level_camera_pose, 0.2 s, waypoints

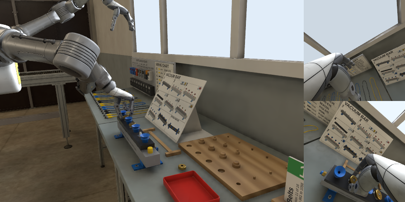R -136 321 1020, 0 100 0, 97 0 26, 12, tips 15 30 134, 17 69 135, 7 48 69, -11 45 61. L -159 -91 1338, 0 100 0, -84 0 -54, 104, tips 9 10 133, 25 -112 135, 6 -113 135, -11 -113 131. Camera 415, -1 24 97, 100 5 0
R466580505500600500597500526012t500500500i500500500m500500500r500500500 L460477585500600500416500446104t500500500i500500500m500500500r500500500

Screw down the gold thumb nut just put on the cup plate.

R465580505500600499599500487000t501512497i502487496m500501499r500502499 L460477584
